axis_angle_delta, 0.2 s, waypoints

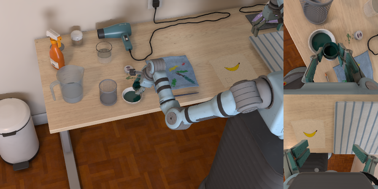R 553 -212 196, 0 0 -100, 0 -100 0, 120. L 473 449 71, 38 20 -90, 89 -35 30, 42. Camera -664 817 1415, 62 -21 -76, -28 -96 4

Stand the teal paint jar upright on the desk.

right position: 0.0 0.0 0.0
left position: 0.0 0.0 0.0; gripper: 3.2
